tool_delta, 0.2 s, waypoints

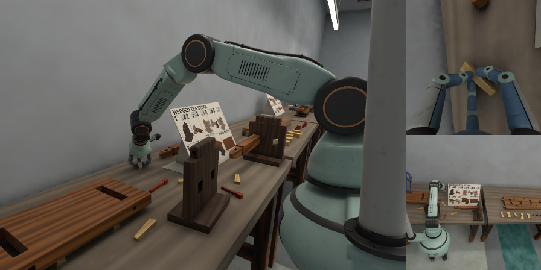R -267 377 955, -19 82 54, 27 58 -77, 10, tips 0 -9 143, 15 5 145, -14 4 145. Base. Camera 399, 1 25 97, 100 -4 0

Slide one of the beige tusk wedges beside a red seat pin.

R500500500500500501490t500500500i491498496m511498495 B500500500
